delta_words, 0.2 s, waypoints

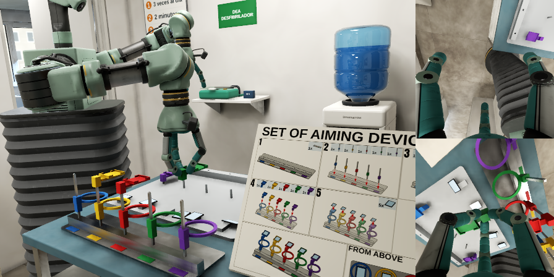R -74 246 815, 1 100 -3, -100 2 9, 15, tips 0 -16 145, 13 7 144, -13 7 145. L -91 100 1436, 0 100 0, 6 0 -100, 142, tips 0 82 147, 71 -41 147, -71 -41 147. Base. Camera 407, -1 21 98, 100 6 0

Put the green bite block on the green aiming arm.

R left 53 up 27 near 84 tipaway 1 cw 2 tipleft 2 close 14t500505498i495497497m508495496 L right 0 tipaway 0 B500500500
